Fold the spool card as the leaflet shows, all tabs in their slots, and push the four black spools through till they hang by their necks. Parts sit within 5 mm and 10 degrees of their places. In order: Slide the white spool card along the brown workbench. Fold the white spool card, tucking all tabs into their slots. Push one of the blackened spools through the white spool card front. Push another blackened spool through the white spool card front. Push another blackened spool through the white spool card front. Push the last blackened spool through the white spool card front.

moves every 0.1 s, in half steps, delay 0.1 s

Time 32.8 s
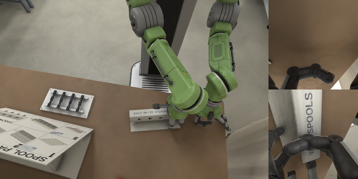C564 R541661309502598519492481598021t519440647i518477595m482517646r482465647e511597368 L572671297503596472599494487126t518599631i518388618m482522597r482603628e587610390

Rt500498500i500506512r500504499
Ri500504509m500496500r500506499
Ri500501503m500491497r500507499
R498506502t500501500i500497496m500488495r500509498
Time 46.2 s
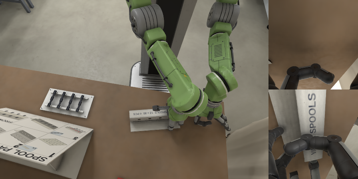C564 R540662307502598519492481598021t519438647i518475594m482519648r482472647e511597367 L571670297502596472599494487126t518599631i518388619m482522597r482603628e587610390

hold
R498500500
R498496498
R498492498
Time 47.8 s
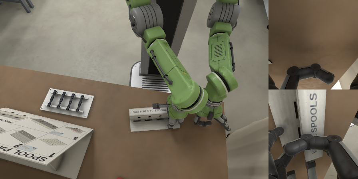C564 R540661309502598519492481598021t519438647i518475594m482518648r482472647e511597369 L571670297502596472599494487126t518599631i518388619m482522597r482603628e587610390

R498508502
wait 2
R498502500
R498498500
R498494500t500501500
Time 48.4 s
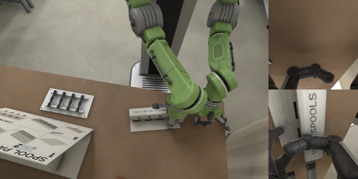C564 R540662309502598519492481598021t519438647i518475594m482518647r482472647e511597369 L571670297502596472599494487126t518599631i518388619m482522597r482603628e587610390

R498490500
hold
hold
R500496500
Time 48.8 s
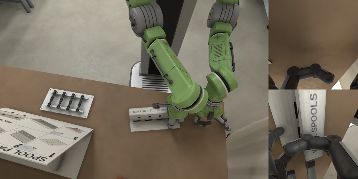C564 R540661309502598519492481598020t519439647i518475594m482519648r482471647e511597369 L571671297502596472599494487126t518599631i518388619m482522597r482603628e588610390

hold
Rt500498500r500503499
Rt500499500r500505499
Rr500508499
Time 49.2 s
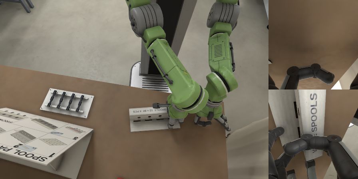C564 R540660309502598519492481598021t519439647i518475594m482519648r482471647e511597369 L571671297502596472599494487126t518599631i518388619m482522597r482603628e588610390

Rr500511498
Rt500501500r500514498
Rr500515497
hold
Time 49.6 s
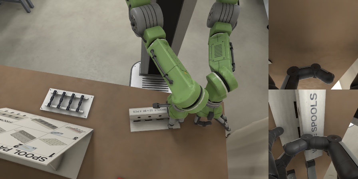C564 R540660309502598519492481598021t519438646i518475594m482519648r482473647e511597369 L571671297502596472599494487126t518599631i518388619m482522597r482603628e588610390

hold
hold
hold
R498500492
R501500484
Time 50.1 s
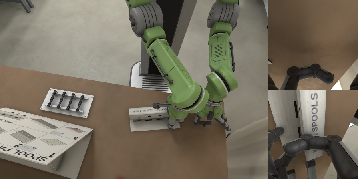C564 R540660309502598519492481598020t519439646i518475594m482520648r482474647e511597369 L571671297502596472599494487126t518599631i518388619m482522597r482603628e588610390

hold
R498500494
R498504498
R498506498
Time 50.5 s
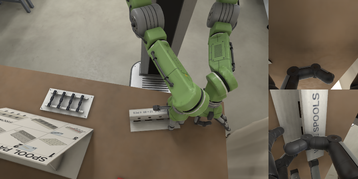C564 R541660307502598520492481598020t519439646i518475594m482522649r482476647e511596366 L571670297502596472599494487126t518599631i518388619m482522597r482603628e587610390

R498510500r500496500
R498512502t500501500r500493500
R498510502t500499500r500491499
Rt500498500
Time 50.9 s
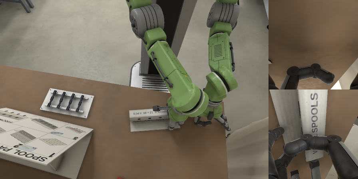C564 R541661307502598519492481598020t519439647i518475594m482520648r482472647e511597366 L571670297503596472599494487126t518599631i518388619m482522597r482603628e587610390

Rr500501499
Rr500509499
hold
R498502498
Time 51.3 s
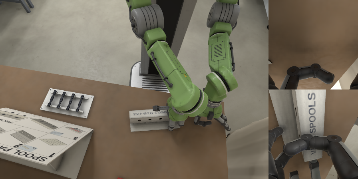C564 R541662307503598519492481598022t519437647i518475594m482519648r482467646e511597367 L571670297502596472599494487126t518599631i518388619m482522597r482603628e587610390

R498498498t500501500
R498492498r500507499
R498490498t500501500r500506499
R498492498t500501500m500489496
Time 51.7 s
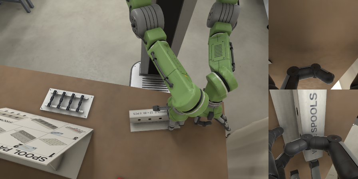C564 R541661307502598519492481598021t519438647i518475594m482521648r482469646e511596366 L571670297502596472599494487126t518599631i518388619m482522597r482603628e587610390

hold
Rt500501500r500505499
hold
Rt500501500r500504501
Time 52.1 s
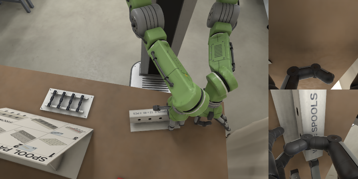C564 R541660307502598519492481598020t519439646i518475594m482521649r482469646e511596367 L571670297502596472599494487126t518599631i518388619m482522597r482603628e588610390

Rr500508501
Rr500512500
Rr500516498
Rt500498500r500518496
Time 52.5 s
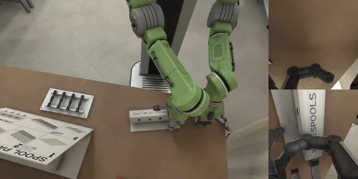C564 R541660307502598519492481598019t519440647i518475594m482521648r482470648e511596367 L571670297502596472599494487126t518599631i518388619m482522597r482603628e587610390

Rt500497500
hold
hold
Rt500501500r500494498
